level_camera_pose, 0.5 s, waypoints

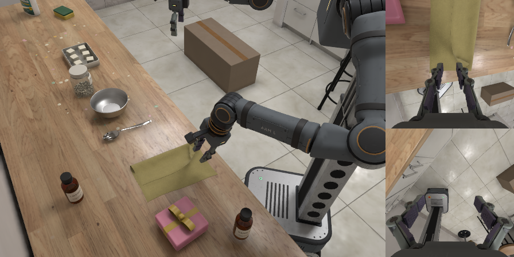R -55 703 1224, 0 100 0, 22 0 98, 106. L 36 773 613, -29 95 13, -50 -26 83, 31. Camera 1768, 1 73 68, 100 -1 0
R486676556500600500522500598106 L509693403471595513450474583031

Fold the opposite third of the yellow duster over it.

L512699399490598486418500557031
